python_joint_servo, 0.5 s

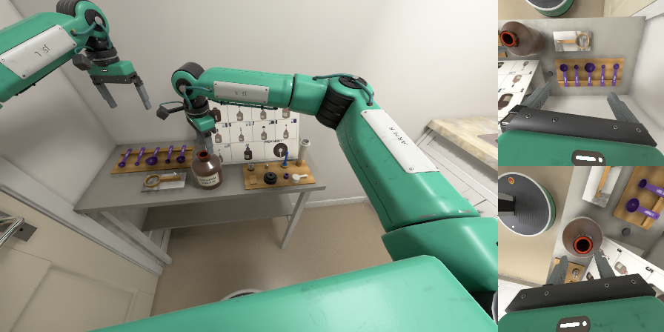R joints 98 9 -89 82 -83 93 -44, 600 53 184, 0 0 -100, 90 44 0, 52. L joints 105 33 -87 65 -83 105 -162, 719 279 293, 0 0 -100, 26 97 0, 110. Torso joints 633. Camera 136 -12 545, 68 -13 -72, -18 -98 0
right.servo_j([1.713, 0.162, -1.552, 1.424, -1.447, 1.629, -0.762])
right.gripper.move(0.052)
left.servo_j([1.833, 0.581, -1.516, 1.131, -1.454, 1.838, -2.831])
left.gripper.move(0.110)
torso.move(0.633)

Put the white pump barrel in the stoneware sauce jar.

right.servo_j([1.712, 0.379, -1.535, 1.579, -1.449, 1.654, -0.985])
right.gripper.move(0.049)
